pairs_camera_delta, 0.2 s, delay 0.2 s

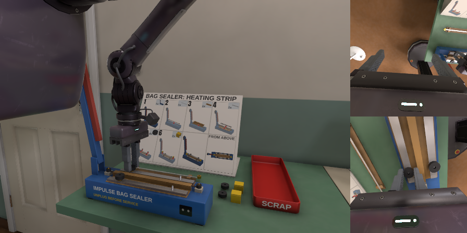R -125 139 637, 1 98 18, -50 16 -85, 22. L -389 -153 789, 0 98 18, 94 6 -33, 110. Base. Camera 341, 0 -98 -18

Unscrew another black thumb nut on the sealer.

R: position x=+0 y=+0 z=-1 rotation rx=-0.1 ry=+0.0 rz=+0.0 grip=+10 | L: position x=+0 y=+0 z=+0 rotation rx=+0.1 ry=+0.0 rz=+0.0 | base forward=+0 left=+0 turn_left=+0.0
